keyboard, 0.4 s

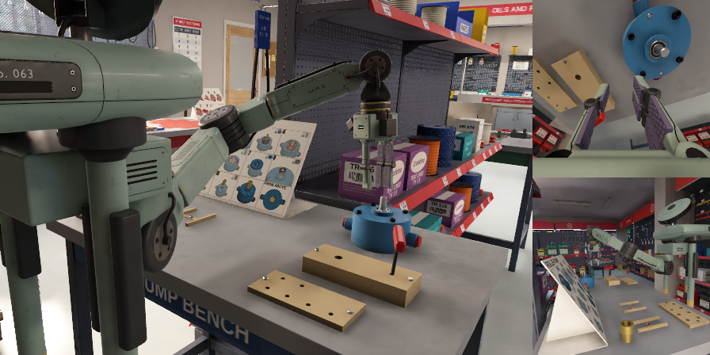R 253 219 903, 8 99 -9, 87 -2 49, 37. Base. Camera 399, 1 24 97, 100 -3 0

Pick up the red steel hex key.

> a2 r5 s28 k2 q16 l1 z3
